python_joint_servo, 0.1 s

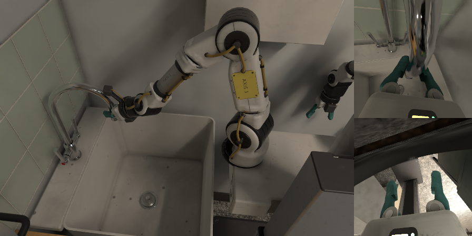R joints 12 29 13 126 -14 26 12, 385 -177 936, 0 0 -100, 0 -100 0, 72. L joints 60 10 -25 135 -43 -26 33, 154 615 1095, 33 76 -56, 92 -40 0, 15. Torso joints 725. Camera -445 325 1718, 69 8 -72, 12 -99 1
right.servo_j([0.207, 0.501, 0.220, 2.204, -0.242, 0.460, 0.204])
right.gripper.move(0.072)
left.servo_j([1.050, 0.175, -0.432, 2.354, -0.745, -0.457, 0.579])
left.gripper.move(0.015)
torso.move(0.725)

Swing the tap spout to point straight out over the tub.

right.servo_j([0.208, 0.501, 0.220, 2.204, -0.242, 0.460, 0.203])
left.servo_j([1.112, 0.161, -0.459, 2.376, -0.862, -0.498, 0.631])
left.gripper.move(0.014)
